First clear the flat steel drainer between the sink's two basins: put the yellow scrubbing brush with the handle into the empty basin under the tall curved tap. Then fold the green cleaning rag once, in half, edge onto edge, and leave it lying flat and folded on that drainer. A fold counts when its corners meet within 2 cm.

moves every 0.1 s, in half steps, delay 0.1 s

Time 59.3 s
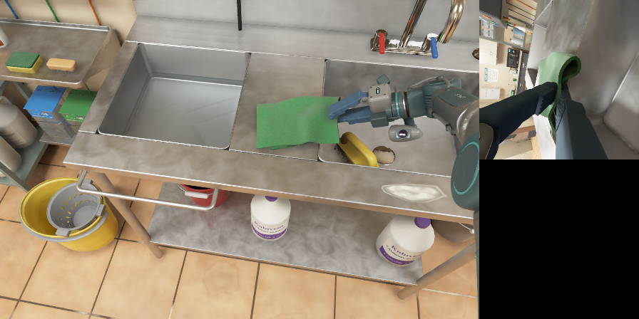C559 R549682390412544517544590492005e582604300

hold
hold
hold
hold
hold
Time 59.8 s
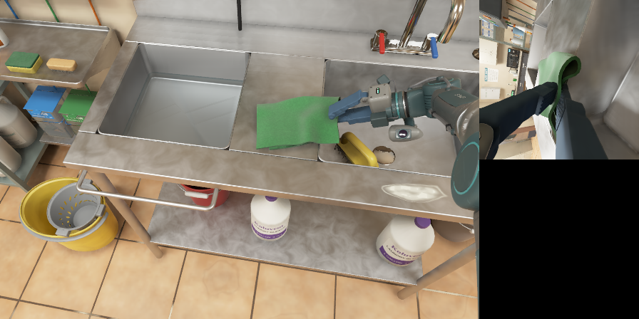C559 R549682390412544517543590492005e582604300

hold
hold
hold
hold
hold
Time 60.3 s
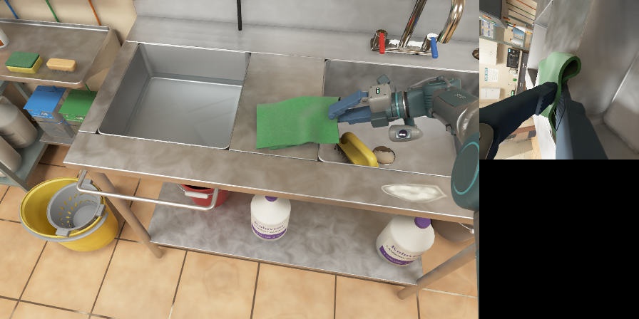C559 R549682390412544517543590492005e582604300

hold
hold
hold
hold
hold
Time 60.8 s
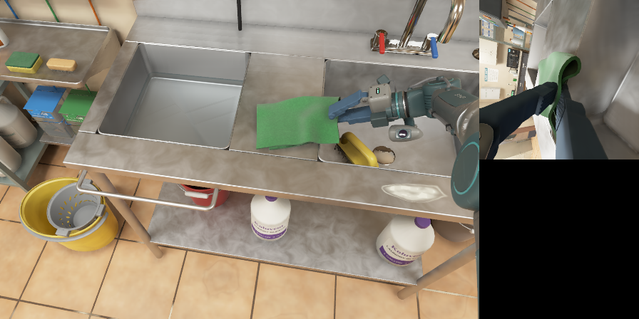C559 R549682390412544517543590492005e582604300

hold
hold
hold
hold
hold
